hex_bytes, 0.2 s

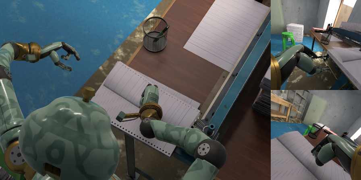R 15 1241 558, -22 91 35, 38 -25 89, 0, tips 18 37 67, 15 40 104, 5 36 62. L -213 1260 683, 70 57 -42, -51 0 -86, 19, tips 13 -17 104, 13 -62 105, 5 -36 62. Camera 1309, -1 91 42, 100 1 0

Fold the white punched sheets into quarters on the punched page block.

8078008058068017F3FFF8008008008008008008008008008277E981F7F87E780EC1E800800800800800800800800800
